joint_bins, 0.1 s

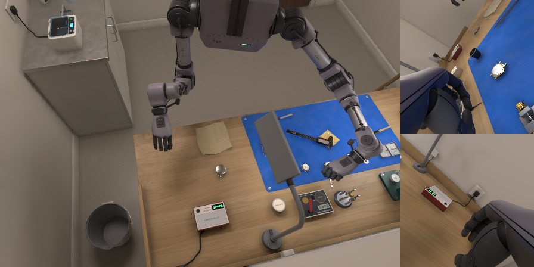R joints 6 -3 131 10 -87 -19, 484 -225 171, 26 0 -97, 91 34 24, 30, tips 15 24 124, 22 69 125, 5 69 125, -13 70 122, -33 71 109. L joints 12 51 72 97 -71 -97, 493 514 45, 36 -5 -93, -34 92 -18, 0, tips 15 -38 109, 21 -51 110, 5 -45 63, -12 -42 56, -28 -40 51. Torso joints 520. Base. Camera 965 -44 1178, -48 -4 -88, -13 99 2

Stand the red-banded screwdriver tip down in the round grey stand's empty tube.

128 128 128 128 128 128 80 128 128 128 128 128 128 128 128 128 128 128 128 128 128 128 123 131 133 133 121 121 0 128 128 128 128 128 128 128 128 128 128 128 128 128 128 128 128 128 128 128
